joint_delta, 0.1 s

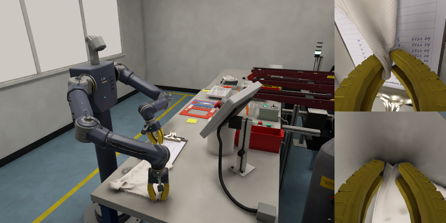R joints 75 52 -91 61 -119 91 54, 653 -544 866, -3 -1 -100, -94 -33 4, 24. L joints 64 1 -84 101 87 -122 37, 512 -136 901, 34 -4 -94, -93 12 -34, 1. Camera 973 -1339 1661, -29 88 -38, 95 31 -3

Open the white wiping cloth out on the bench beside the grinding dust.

R500498500492502500493498 L500500500500500500500501
